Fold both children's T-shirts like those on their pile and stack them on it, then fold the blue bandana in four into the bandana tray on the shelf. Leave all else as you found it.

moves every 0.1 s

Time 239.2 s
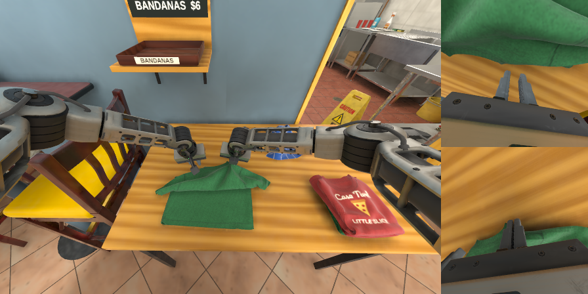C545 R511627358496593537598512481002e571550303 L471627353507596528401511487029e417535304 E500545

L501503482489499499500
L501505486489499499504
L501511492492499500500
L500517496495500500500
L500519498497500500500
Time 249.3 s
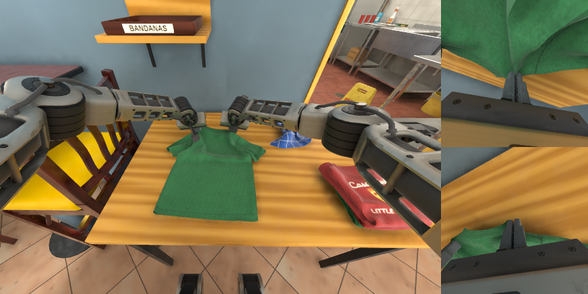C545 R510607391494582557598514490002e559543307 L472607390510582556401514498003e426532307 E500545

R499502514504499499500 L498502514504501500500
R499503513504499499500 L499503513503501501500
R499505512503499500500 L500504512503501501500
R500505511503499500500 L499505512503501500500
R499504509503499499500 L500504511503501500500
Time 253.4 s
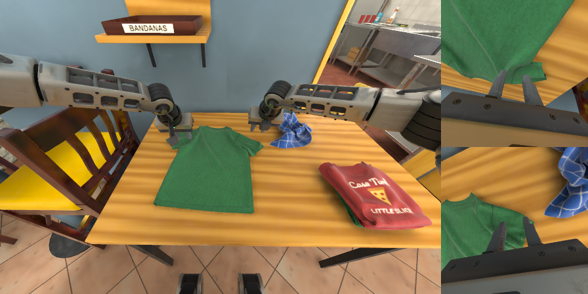C545 R537595372497591541599507493034e590532299 L462594358506593537400505504034e406514298 E500545

R525491465488499498500 L499489451487501504500
R524491466489500498500 L499489452487501503500e492486491
R522492468490500499500 L499490455488502503500e494487492
R521493471491499499500 L500491458489502503500e495490493
R519494476492499499500 L500493464491501502500e495493494
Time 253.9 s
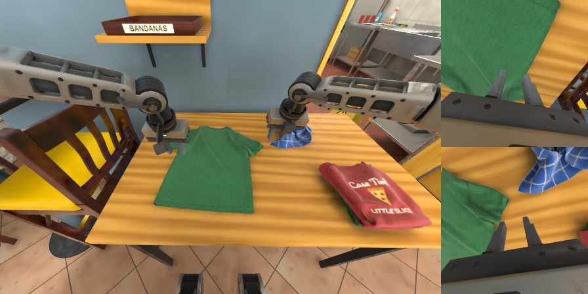C545 R550591354498597524600503493034e601528290 L462588333501599516400500507034e402508293 E500545

R515495481494500499500 L499494471493501502500
R508496489496500499500 L499497484495501501500
R503499496498500500500
hold
L500500500
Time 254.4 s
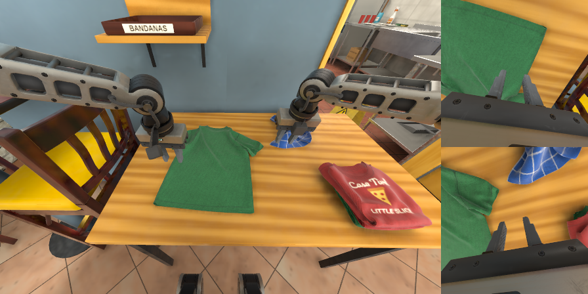C545 R554589348499598518600502493034e605527287 L462587326500600509400499508034e401506292 E500545

R499500501 L503500498
R496500505499501500500 L515501494
R493501510499502500500 L528503489
R491502514498503500500 L537504485499500500500
R490503515498503500500 L541505483
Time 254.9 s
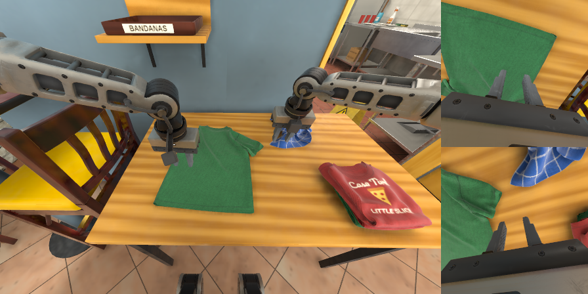C545 R552590352499599516599502490034e601527291 L472588321500600508400499508034e408506296 E500545

R488505516498503500500 L543506482499500500500e540499517
R488507517497504500500 L545507482498500500500e541498515
R488508517497504500500 L545509482
R487508516498504501500 L545510482498501499500
R488509515498504501500 L543511482
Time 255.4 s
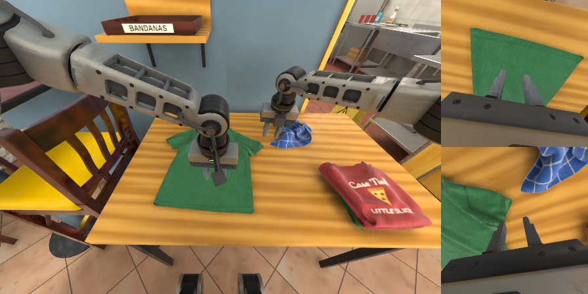C545 R545593361500599511599502483034e589530299 L496592311499600506400499509034e431507304 E500545

R489512514497504500500 L540513483499500500500
R491514513497505500500 L536515485498500500500
R492514512497505500500 L532516487
R493515509497505500500 L526517489498501499500
R494515506497505500500 L520517491
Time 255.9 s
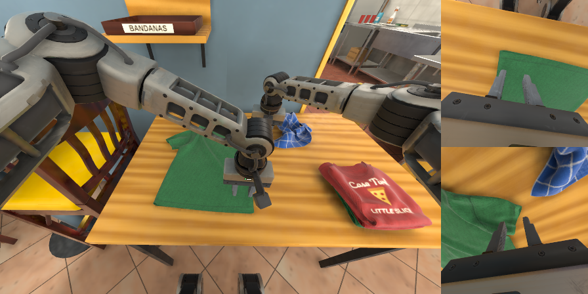C545 R540600368500600504597501474034e577534304 L514600304499600502400499509034e449514307 E500545

R497516504497504500500 L513517495499500500500
R498516503497504500500 L508517497499500500500
R499519501 L503519499e508509500
R499521500 L500521501
R500520500 L500520501
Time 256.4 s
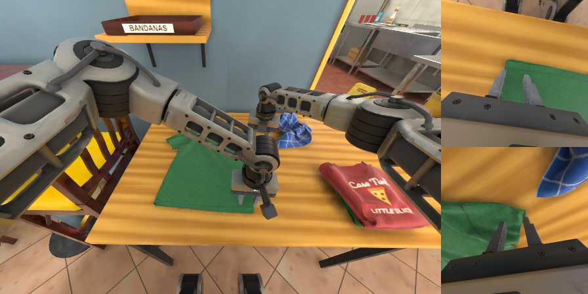C545 R539610369500600500595500469034e570540306 L518610302499600501400499509034e455521307 E500545

R501517500 L500517501
R501513500 L500513500
R500509500 L500509500
R500505500 L500506499
R500505500 L500505499
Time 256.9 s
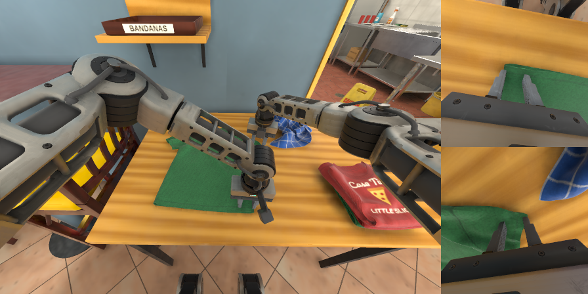C545 R539616369500600501595500469034e569543306 L519616303499600501400499509034e457524307 E500545

L500505499
hold
hold
R499505500499500501493 L499505499499500500493
R499504500500500501490 L498505499499500500490
R498504500500500500500
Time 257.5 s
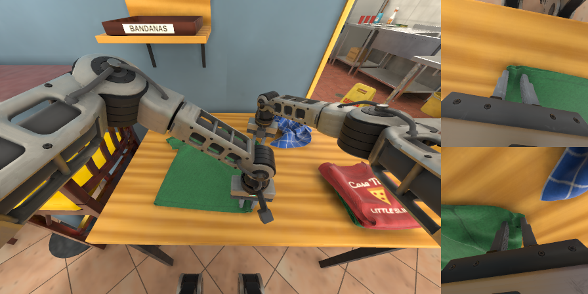C545 R539616369500600501595501469024e569543306 L518616303499600501400499509024e457524307 E500545

R498504500499500500493 L498505499499500499493
R498504500499500500500 L497505500
R498504500500500500496 L497505500499500500496
R498504500 L496505500
R498504500499500500495 L496506500500500500495
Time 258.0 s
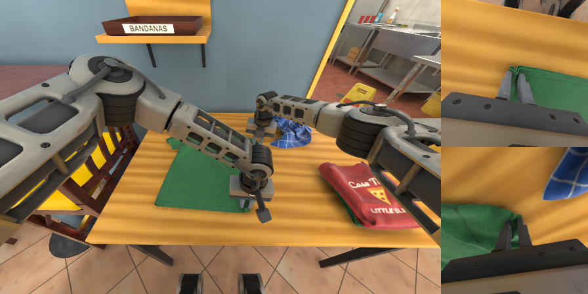C545 R538616370500600501595500468014e568543306 L518616303500600501400500509013e456524308 E500545

R497504500
R497504500500500500497 L496506500499500501497
L496506500499500501500
R498505500 L496506500
L495506500
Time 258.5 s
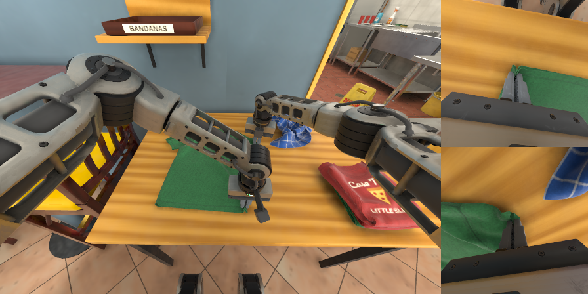C545 R537616370500600501595500468003e566543306 L517616303500600501400500510004e455524308 E500545

R497505500 L494506500
hold
hold
hold
R501502502500498501500 L497504500
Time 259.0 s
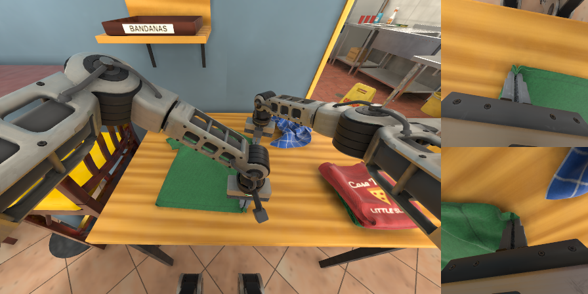C545 R537616370500600501595500468003e566543306 L516616303500600501400500510004e454524308 E500545

R503499504500497501500 L498501499
R506495505501496500500 L498499499
R507490505502495500500 L499496498
R508488506503495500500 L500493498500499500500
R508488506503495500500 L501493498
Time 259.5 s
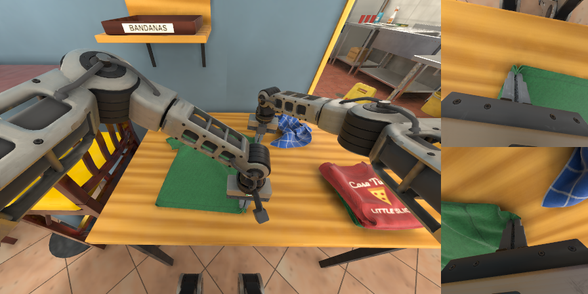C545 R540612372499600504597501476003e568541306 L516614302500600500400500509004e454523307 E500545

R509488505503495499500 L502493498
R508488505503494500500 L503493497
R506488504503494500500 L503494496500499500500
R504488502502495500500 L504495496
R504488500501496500500 L505496496500499500500
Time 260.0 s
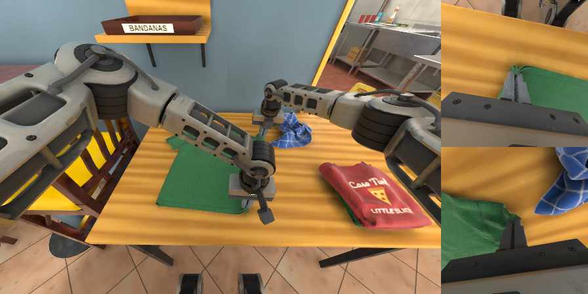C545 R543606374499600509599502486003e573538305 L517611300500600500400500508004e455521307 E500545

R505489499500497500500 L505496495500499500500
R504489497500497499500 L506497494500499500500
R504489496500497499500 L507497493500498500500
R503490496500497500500 L508498493
R503490496500497500500 L509498493500499500500
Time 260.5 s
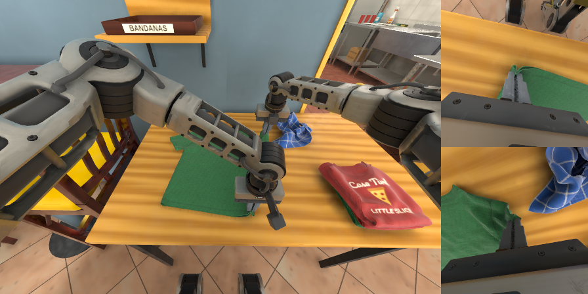C545 R545600373500600509600501492003e577534304 L521609297500600501400500505004e458520306 E500545

R502491495500497500500 L509499493
R501491494500497500500 L508498493500499500500
R502492493 L508499493
R501493493500498500500 L509499493500499500500
R501495494 L508500494
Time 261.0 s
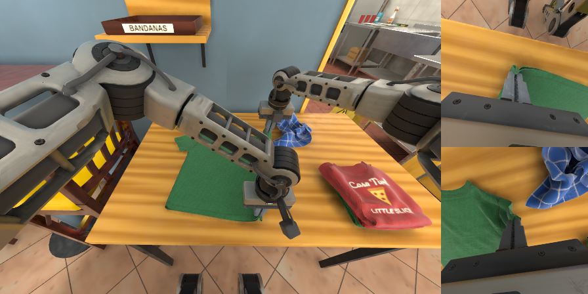C545 R546595370499600509600501496003e582532302 L525608293500600501400500504004e463520305 E500545

R500495495500498500500 L506500495499499500500
L503500497
hold
hold
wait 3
R498498500501501499500 L498500501500500499500
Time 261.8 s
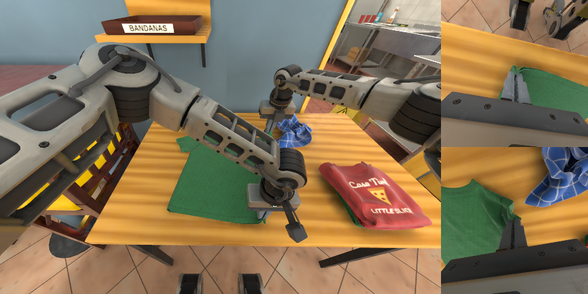C545 R546594368499600509600501498003e584531302 L527608292500600500400500503004e464521305 E500545

R496495500502501499500 L497499501500501499500
R495494501503501499500 L496499501500502499500
R495494502504502499500 L496499501500502498500
R493495501504502499500 L496499501500502498500
R492495501504502500500 L495499500500502498500
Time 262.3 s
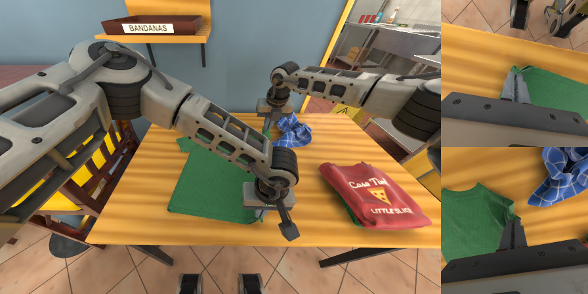C545 R544591369501599515600499495003e584529302 L525608292503600500400503506004e461520306 E500545

R491496502504502500500 L494499501500502498500
R490496502505502499500 L494499502500502498500
R489496502505502499500 L494500502500502498500
R488497502505503499500 L494500501499503498500
R488498502506503499500 L493500501499503498500
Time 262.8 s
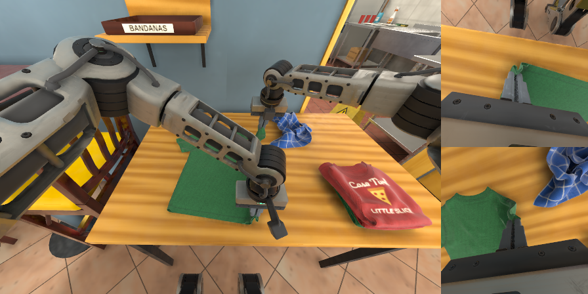C545 R538589370504597523600499490003e582528302 L522607293506600500401506510004e455519307 E500545

R487498502506503499500 L493500501500503497500
R486498502506503499500 L493500501500502497500
R483499502506502498500 L493500501500502497500
R482501503506501498500 L492500501499501497500
R480502503506500498500 L492500502499501497500
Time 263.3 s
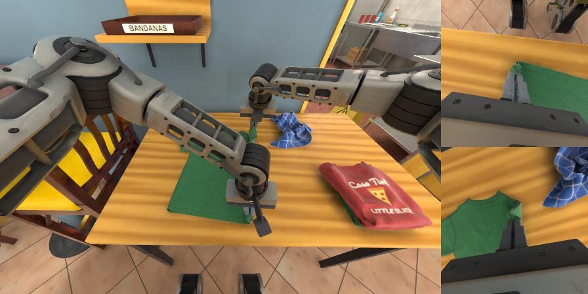C545 R530588371507594534599497486003e578527304 L518607294512599499402512514004e449519308 E500545

R478504502506500498500 L492501502499500496500
R476505502507500499500 L492502501499500496500e488497500
R476507503507500499500e482500505 L492503500500500497500e490498500
R478509503506500498500 L493503500500500497500
R480509503506500498500 L493503500499500496500
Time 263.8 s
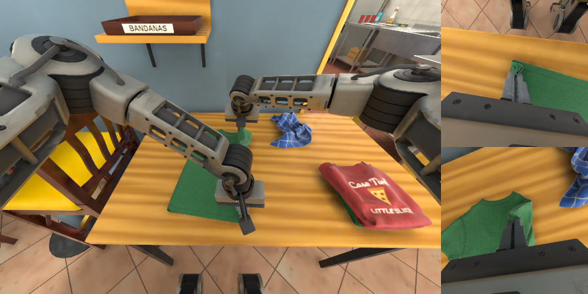C545 R517592373511589545599496485003e569528307 L514608294518598498403518514004e442519308 E500545

R481510502505500499500 L493503501499500496500
R484511503503500499500 L494505500499500496500
R485514503 L494506501500500495500
R486517502500500499500 L495507501500500495500
R487518501500501499500 L496506501499500496500
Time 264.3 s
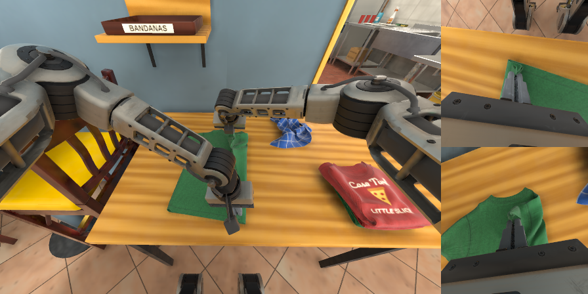C545 R509599374512586549599494485003e560532308 L511611295527596497405527514003e434522308 E500545

R488516502500501499500 L496505501499500496500
R490515502500500499500 L497504501499500496500
R492513502 L498503500500500496500
R493512501500500499500 L499501500500500496500
R494510501 L499501500499500496500
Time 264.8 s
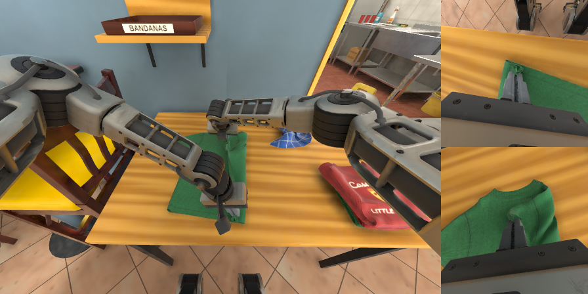C545 R503607375514586548598492484003e551538308 L509613295534594496407534514003e429525307 E500545

R494510501500500499500 L499501500499500496500
R495509501 L500500500499500496500
R496508500500500499500 L500500499500500496500
R497508500 L500500500500500496500
R498507500 L500500500499500497500
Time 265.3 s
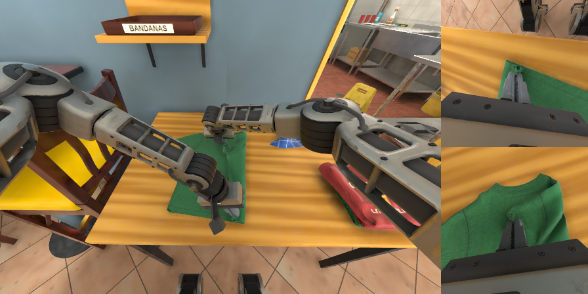C545 R501611375516586548598491484003e547541307 L509613295540591495410541513003e424527307 E500545

hold
hold
hold
R500500505
R500500509
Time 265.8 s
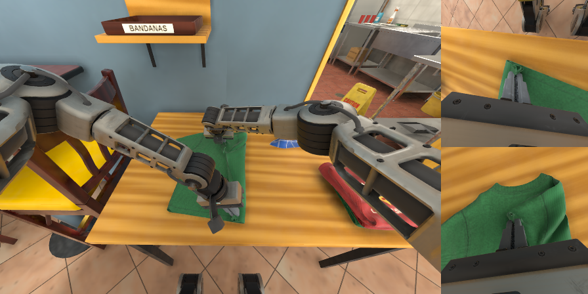C545 R501612376516586548598491484003e546542307 L509613295542591494410542513003e424527306 E500545

R499500510
R499499509
R500500507
R499500505500500499505 L500500500500500500505
R499500503
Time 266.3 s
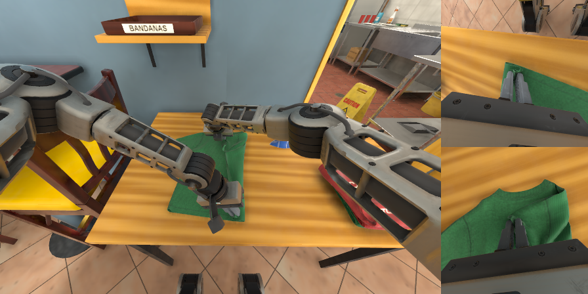C545 R500612380517586548598490484006e542543306 L509613295542591495410542513007e424527306 E500545

R498500501500501500507 L499500500500500500506
hold
R498500501501500500507 L499500500500500500507
R498500501 L498500500
R497500500 L497500501
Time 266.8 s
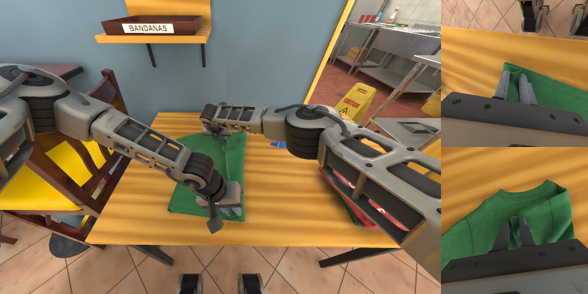C545 R499612380517586548598490483020e540543306 L508613295542591495410542513020e423527306 E500545

R496498500 L497498501
R495495500 L496495500
R494491501 L493491500
R493488501 L491488501
R492486501 L490486502
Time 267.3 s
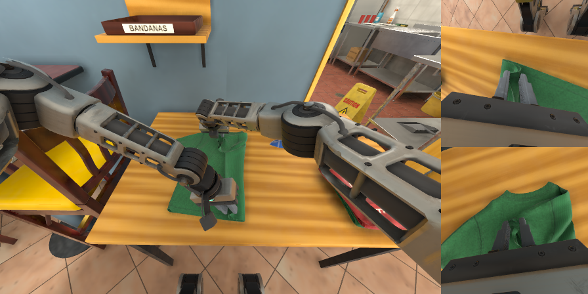C545 R496608381517586548598490483020e538542306 L505609296542591495410542513020e420524305 E500545

R492485501 L490485502
R495490501 L493490501
hold
hold
hold
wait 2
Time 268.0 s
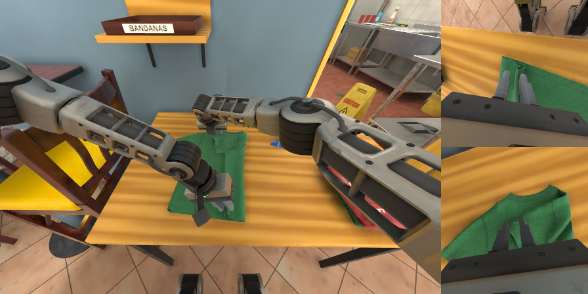C545 R495605381517586548598490483020e536540306 L502605296542591495410542513020e416521304 E500545

R507495497 L494495503
R515489493 L488490506
R521484491 L483486508e482487490
R523483488 L481485510
R525483485 L479484515
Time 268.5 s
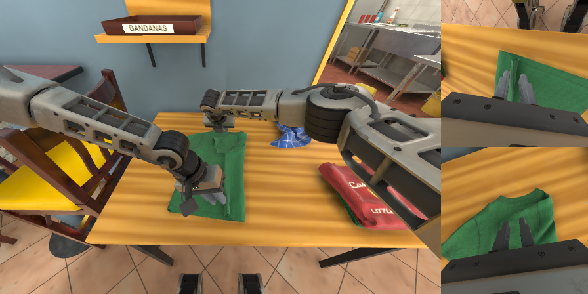C545 R503599377517586549598490484020e549534308 L496600299542591495410542513020e408517300 E500545

R527483481499500500500 L477484518
R530484479 L475485520
R531485477 L474487522
R530490474 L473489524
R528494471498500500503 L473491526501500501503
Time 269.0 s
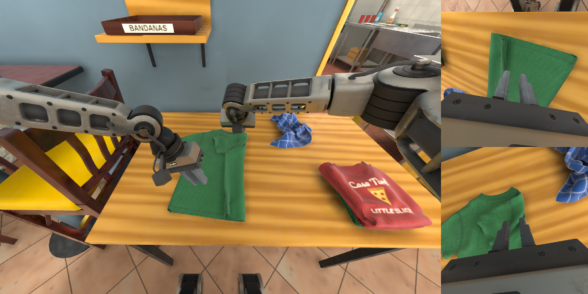C545 R518591365516586549598491484020e571526306 L482592311542591495410542513020e395516291 E500545

R527498466493500502500 L471496529504499506500e492494492
R526501461487501504505 L469500532508499512504e500487497
R525504457483501505500 L469501534510499514500e504487500
R523506455483500506503 L469500536511498514503
R522506454484500506500 L470500537510498514500
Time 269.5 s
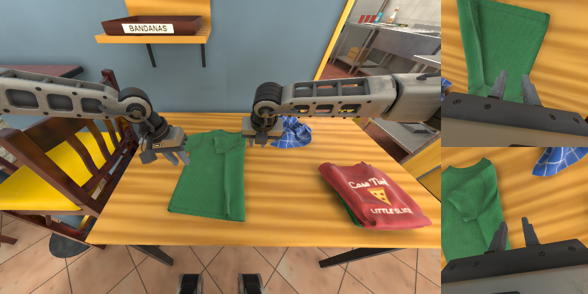C545 R532591344509595529599495485029e590524298 L466591328524597508404523516029e394512289 E500545

R521506454484500505503 L473501537509498513503
R519505456486500504500 L475501536509498512500
R517505459487500504500 L477501534508498511500
R515505463488500504500 L480500531507499509500
R512505469490500503500 L484500526506499508500
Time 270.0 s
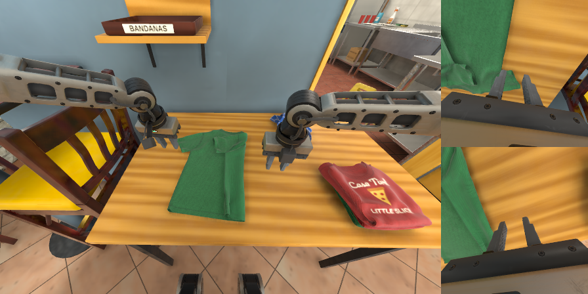C545 R541594321501600505599500486032e605526287 L452592347503597523401500514032e399510292 E500545

R506504481 L491499516
R502502493498500500505 L497500505501500502504
hold
L500500500
R500500500500500500497
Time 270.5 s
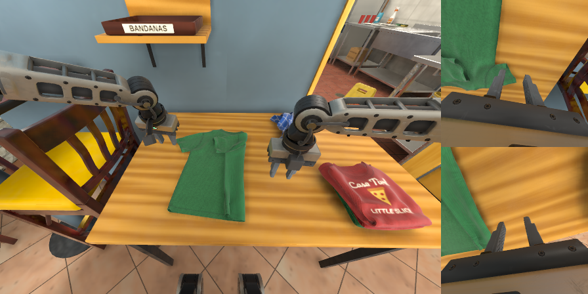C545 R543595316500600500599500486037e607527285 L450592351499597526401495514036e400510293 E500545

hold
hold
R492500497 L500501503500500500503
R485499492 L501502506
R480500490 L501502508500500499495
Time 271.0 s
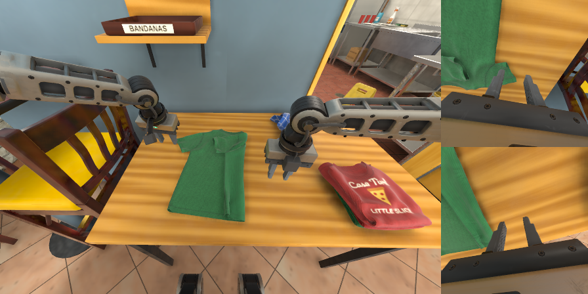C545 R540595314500600500599500486034e605527287 L450592352499597526401495514039e401511294 E500545

R479501490 L501502508
R476500489 L502502509500500500500
R474499488 L502502510
R473500488e481499515 L502503511
R472502488e478497516 L502504512
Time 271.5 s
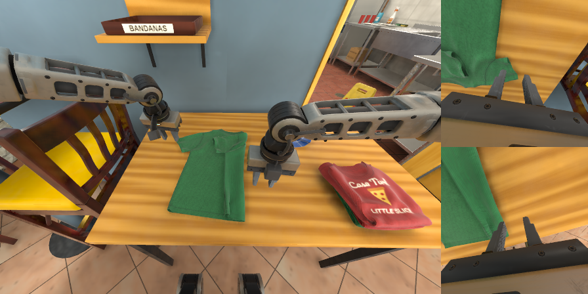C545 R527594308500600500599500486034e596527294 L451593357499597526401495514034e404512296 E500545

R470502489e473500517 L502504512
R468502490 L501503513
R467502491 L501505512
R466502492 L502504513
R465503494 L502505512
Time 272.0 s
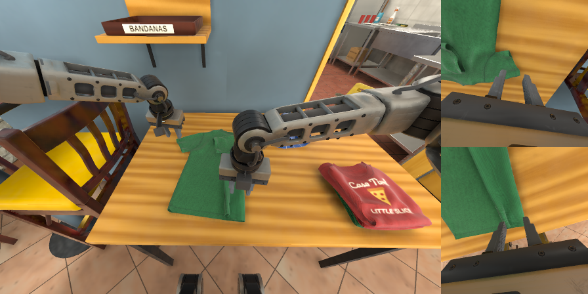C545 R509596303500600500599500486034e580529303 L452596364499597526401495514034e408516299 E500545

R464503497 L501505511
R462503498 L501505512
R460503498 L501506513499500499500
R457505499 L501506514
R453507501 L501507515499500499500
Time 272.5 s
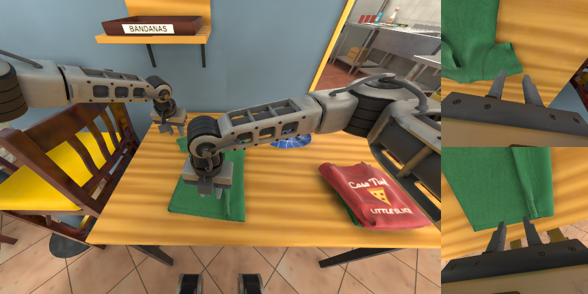C545 R488598302500600500599500486034e559532308 L453599371500597525401496514034e413520302 E500545

R452508501 L501507514499500499500
R454509501 L501508513499500499500
R460510502 L501509512499500499500
R466512502 L502511510498500499500
R476513502 L501511507
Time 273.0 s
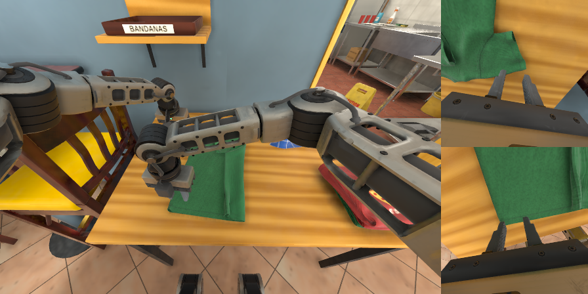C545 R465603303500600500599500486034e536536306 L453603378502598522401499514034e420527305 E500545

R486512502 L501510504499501499500
R494512502 L500511502
R498514501 L500514500500500500500
R500515501 L500515500
R500514500 L500515501
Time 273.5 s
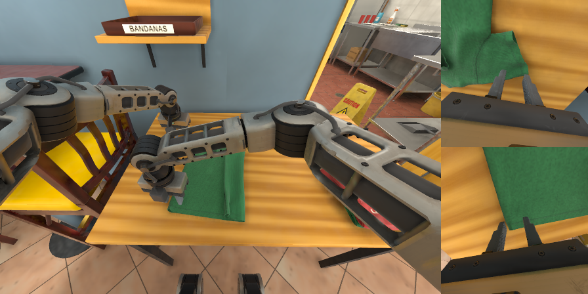C545 R461611303500600500599500486034e532540305 L454610379503598521401500514034e422532306 E500545

R500512501 L500513501
R500511500 L500510500
R500508500 L500508500
R500506500 L500506500
R501505501 L500505500
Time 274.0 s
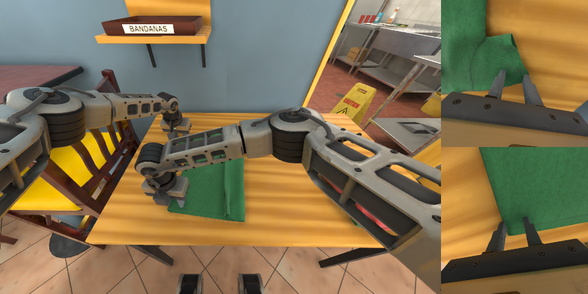C545 R461616304500600500599500486034e531543304 L454616379503598521401500514034e424535306 E500545

R501504501 L499504500
R501504501 L500504500
hold
R500505501
hold
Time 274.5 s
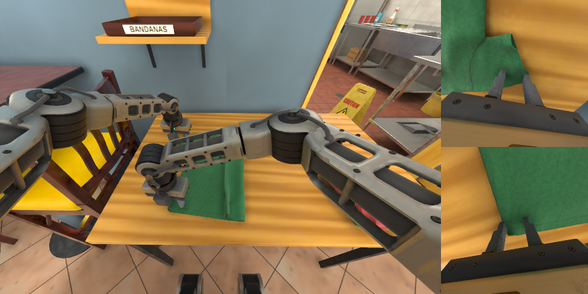C545 R461616304500600500599500486035e531543304 L453616379503598521401499514034e424536307 E500545

R501504501500500500497
R501504501500500501496
hold
R500504501500500500503
hold
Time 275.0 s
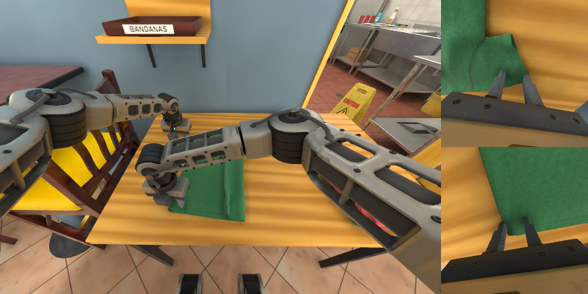C545 R461616304500600500599500486034e531543304 L454616379503598521401499514034e424536307 E500545

hold
hold
R502504500500500501493 L501505500500500500493
R503504500500500501490 L502505500500500500490
R503504500 L503505499
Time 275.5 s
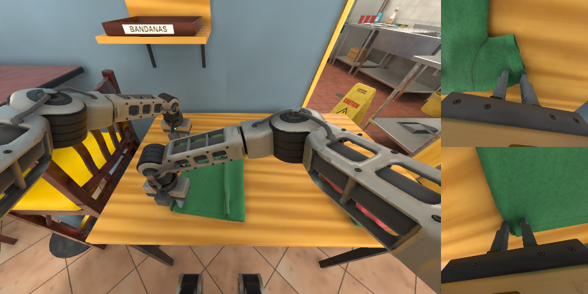C545 R462616304499600500599501486024e532543304 L454616380502598522401499514024e424536307 E500545

R503504500500500500494 L503505498499500500493
R504504500 L503505498
R503504501499500500495 L503504498499500500496
R504504501 L504504498
R503504500500500500496 L503505499499500500496
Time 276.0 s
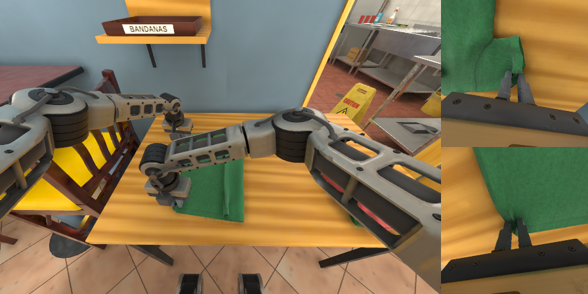C545 R463616304499600500599501486009e533543305 L455616379502598521401499514009e425536307 E500545

R504504500 L503505499
R504504500500500499497 L503505499500500499497
R504504500 L503505499
R504504500 L503505499
R505504500 L504505499
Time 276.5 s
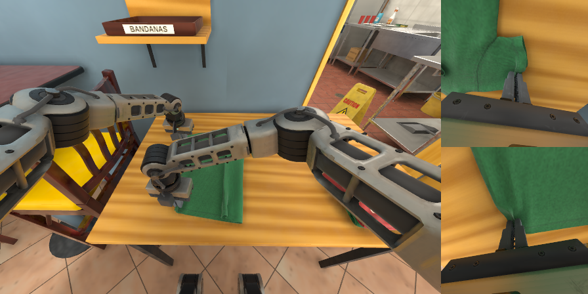C545 R464616303500600500599501487004e534543305 L456616379503598522401499514004e425536307 E500545

R505505500 L504505498
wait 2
L501505499
hold
R503504501
R503503500500501500500 L502500499
R503501500500501501500 L503495498500500500500
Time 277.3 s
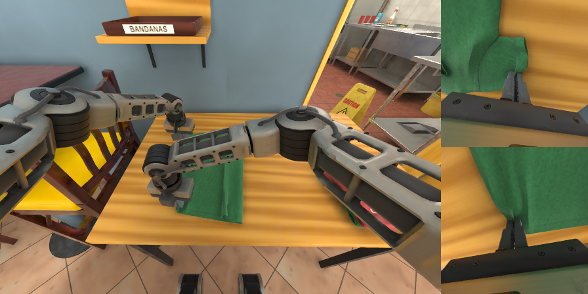C545 R465616303499600500599501486004e535543305 L457616379503598522401500514004e426536307 E500545

R502498500500500501500 L504489499
R502496500500500501500 L503484501501500501500
R502494500500500502500 L504483501502500501500
R502493500500500502500 L505484500502500500500
R502493500500500502500 L506484500502500500500
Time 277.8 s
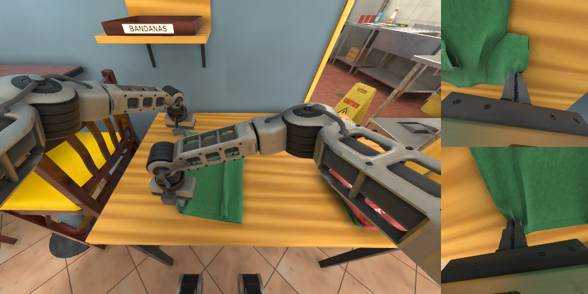C545 R466614303496600501599504486004e538542306 L459608379502597524401498514004e424530307 E500545

R503494499500500502500 L507484499
R504494499500500502500 L508485499502500501500
R504494499500500503500 L510486499
R503495500501500503500 L511487499503500500500e503487500
R503496500501500502500 L513488500504500500500
